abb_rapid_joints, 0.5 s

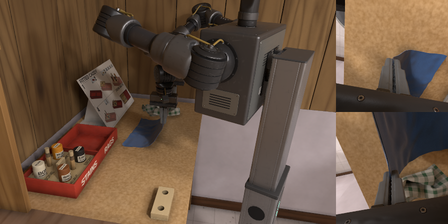R joints 103 28 -120 120 -64 -1 66, 444 -206 161, 0 0 -100, 92 39 0, 2. L joints 103 -2 -116 128 -62 -5 149, 336 47 160, 0 0 -100, 92 39 0, 2. Torso joints 860. Base. Camera -231 919 683, 48 -77 -42, -84 -54 3
T_ROB_R: MoveAbsJ [103.4,27.9,-120.1,119.9,-63.5,-1.1,65.7], vmax, fine, tool0;
T_ROB_R: g_MoveTo 2.0;
T_ROB_L: MoveAbsJ [103.3,-1.7,-115.6,128.2,-61.6,-4.9,148.6], vmax, fine, tool0;
T_ROB_L: g_MoveTo 1.8;
Set_torso [860.0];
Set_base [0.0,0.0,0.0];

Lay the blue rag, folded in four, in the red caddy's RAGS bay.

T_ROB_R: MoveAbsJ [102.3,28.6,-121.3,122.0,-62.9,-3.6,66.6], vmax, fine, tool0;
T_ROB_R: g_MoveTo 3.8;
T_ROB_L: MoveAbsJ [101.8,-3.9,-116.1,128.7,-61.9,-6.7,151.2], vmax, fine, tool0;
T_ROB_L: g_MoveTo 0.0;
